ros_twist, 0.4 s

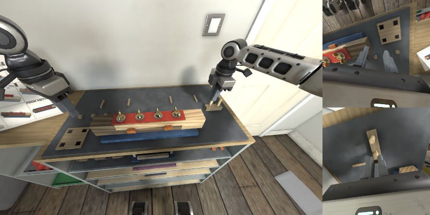R 521 -249 90, 0 0 -100, -100 -9 0, 11. L 362 301 166, 0 0 -100, 41 91 0, 40. Base. Head 0 45. Camera 121 0 421, 71 0 -71, 0 -100 0

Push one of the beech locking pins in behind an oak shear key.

right_twist: {linear: {x: 0.000, y: 0.000, z: 0.050}, angular: {x: 0.00, y: 0.00, z: 0.00}}
right_gripper: {position: 0.000}
left_twist: {linear: {x: 0.000, y: 0.000, z: 0.000}, angular: {x: 0.00, y: 0.00, z: 0.00}}
left_gripper: {position: 0.040}
cmd_vel: {linear: {x: 0.000, y: 0.000}, angular: {z: 0.000}}
head: {pan: 0.00, tilt: 0.00}
